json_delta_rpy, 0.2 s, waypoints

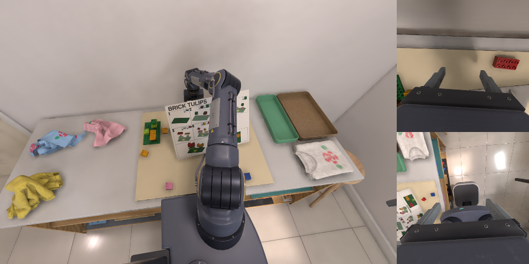R 376 32 485, 0 0 -100, 0 -100 0, 110. L 56 792 73, 0 0 -100, 100 -7 0, 84. Base. Head 82 55. Camera -19 74 832, 8 57 -82, 99 -14 0

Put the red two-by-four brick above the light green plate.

{"right": {"position": {"x": 0.3, "y": 0.0, "z": -0.2}, "rotation": {"roll": -0.1, "pitch": 0.0, "yaw": 0.0}}, "left": {"position": {"x": 45.9, "y": 4.8, "z": -5.2}, "rotation": {"roll": -0.1, "pitch": 0.1, "yaw": -0.4}}, "base": {"forward": 0.0, "left": -0.1, "turn_left": 0.0}}
